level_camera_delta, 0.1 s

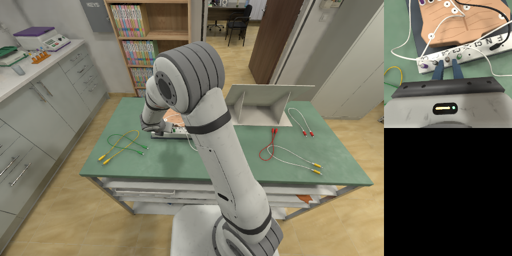R -136 602 536, 13 82 55, 97 0 -22, 20. Base. Head 0 48. Camera 690, 0 74 67, 100 0 0

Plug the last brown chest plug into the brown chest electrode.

R497483487500500500500 B500500500
